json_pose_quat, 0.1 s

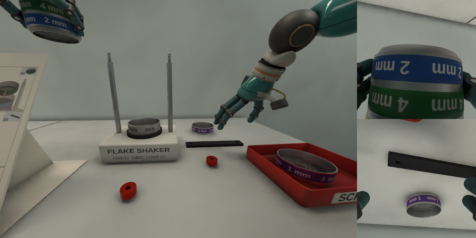R 501 -308 97, 48 2 -88, -6 100 -1, 112, tips 0 -66 145, 12 64 146, -12 64 146. L 613 179 355, 87 -2 -49, 1 100 -2, 92, tips 0 56 146, 12 -54 147, -12 -53 147. Base. Head -16 14. Camera 191 -26 200, 93 -27 -25, -28 -96 0
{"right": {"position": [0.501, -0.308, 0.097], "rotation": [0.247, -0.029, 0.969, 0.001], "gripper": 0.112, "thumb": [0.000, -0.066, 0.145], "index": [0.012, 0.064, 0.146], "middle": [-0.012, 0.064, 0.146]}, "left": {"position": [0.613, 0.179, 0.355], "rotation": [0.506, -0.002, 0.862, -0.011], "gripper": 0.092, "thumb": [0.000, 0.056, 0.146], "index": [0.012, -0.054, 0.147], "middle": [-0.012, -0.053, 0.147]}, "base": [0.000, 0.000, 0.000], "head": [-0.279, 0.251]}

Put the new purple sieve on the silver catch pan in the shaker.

{"right": {"position": [0.550, -0.287, 0.097], "rotation": [0.279, 0.014, 0.960, -0.006], "gripper": 0.113, "index": [0.012, 0.065, 0.146]}, "left": {"position": [0.612, 0.179, 0.357], "rotation": [0.507, -0.002, 0.862, -0.011], "gripper": 0.078, "thumb": [0.000, 0.028, 0.144], "index": [0.012, -0.030, 0.146], "middle": [-0.012, -0.031, 0.146]}, "head": [-0.277, 0.251]}
